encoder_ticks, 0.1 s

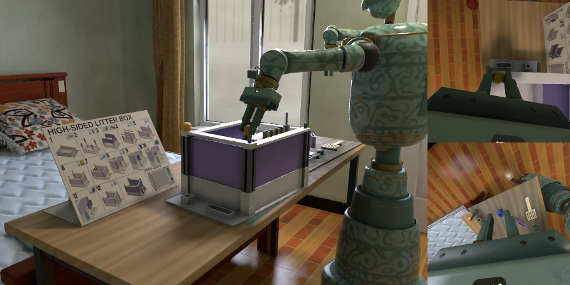R joints 111 46 -97 98 -116 114 -75, 481 -234 1134, 0 0 -100, -100 0 0, 24. L joints 99 131 -95 73 91 -73 57, 0 859 1046, 0 50 -87, 100 -1 0, 25. Torso joints 376. Base. Camera -766 1626 1265, 75 -62 -23, -64 -77 0
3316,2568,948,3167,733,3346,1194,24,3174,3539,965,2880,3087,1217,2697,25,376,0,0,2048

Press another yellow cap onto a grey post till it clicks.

3316,2568,948,3167,733,3346,1194,24,3178,3542,957,2881,3082,1224,2695,0,376,0,0,2048
